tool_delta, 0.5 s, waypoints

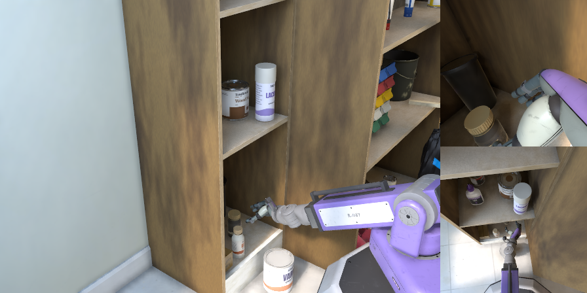R 100 1078 1543, -79 56 24, 28 -2 96, 72, tips 15 4 122, 21 91 122, 4 91 123, -13 92 120, -28 91 104. Camera 1189, -1 45 89, 100 2 0

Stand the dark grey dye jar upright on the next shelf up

R493496584504498500501t500500500i500500500m500500500r500500500l500500500
